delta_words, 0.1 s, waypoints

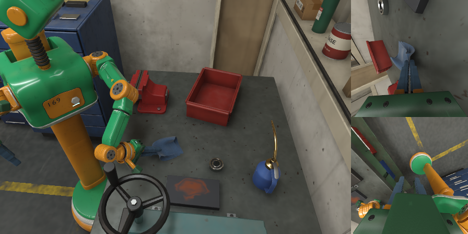R -474 585 407, 9 99 11, -76 0 65, 30. L -72 748 551, 63 61 49, -49 79 -37, 3. Camera 771, 0 72 70, 100 0 0

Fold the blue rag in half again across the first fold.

R right 0 tipaway 0 L right 2 up 2 tipaway 0 open 19
